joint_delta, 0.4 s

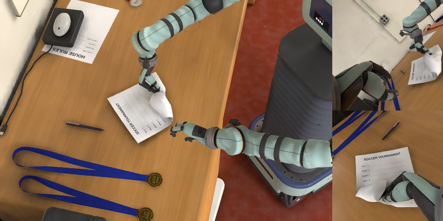R joints 47 35 -15 64 90 -101 93, 590 -242 813, -25 74 -63, 61 -39 -69, 0, tips 6 36 105, 15 38 104, 5 38 53. L joints 82 41 -85 79 47 -7 43, 633 -13 913, 31 -39 -86, -54 68 -50, 30, tips 12 -18 104, 18 -61 105, 3 -61 105. Torso joints 231. Camera 953 576 2253, -21 -45 -87, -85 52 -6

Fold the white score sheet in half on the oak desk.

R404534504740382540554500t508513496i501491496m500500500 L501500500500500499500499t500500500i500500500m500500500
